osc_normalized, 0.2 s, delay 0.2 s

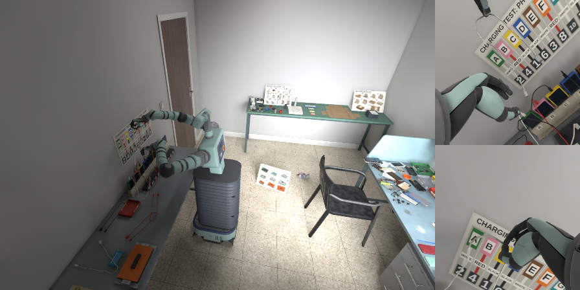R 636 137 1307, 39 35 -85, 92 -7 39, 0, tips 15 32 91, 17 44 92, 5 37 55. L 501 243 1146, 34 0 -94, -94 -1 -34, 28, tips 13 -19 104, 18 -60 105, 4 -60 106. Base. Camera -365 1453 2147, 19 -81 -55, -98 -22 -1

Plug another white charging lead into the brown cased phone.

[0.000, 0.000, 0.000, 0.000, 0.000, 0.000, 0.99, 0.000, 0.000, 0.000, 0.000, 0.000, 0.000, 0.000, 0.000, 0.000, 0.000, 0.000, 0.000, 0.000, 0.000, 0.000, 0.31, 0.000, 0.000, 0.000, 0.000, 0.000, 0.000, 0.000, 0.000, 0.000, -0.006, -0.247, -0.002]
